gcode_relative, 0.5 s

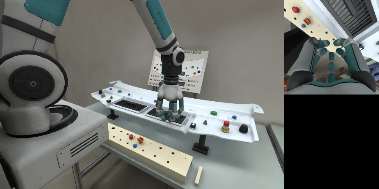R 444 -175 202, 1 -1 -100, -15 -99 1, 29, tips 0 -22 146, 21 -7 147, 13 18 147, -13 18 147, -21 -7 147. Base. Camera -66 -357 485, 80 50 -33, 53 -85 1

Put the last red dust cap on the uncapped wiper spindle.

G91 G1 X-27.0 Y102.4 Z-43.6 A0.2 B0.4 C4.4 S28.4
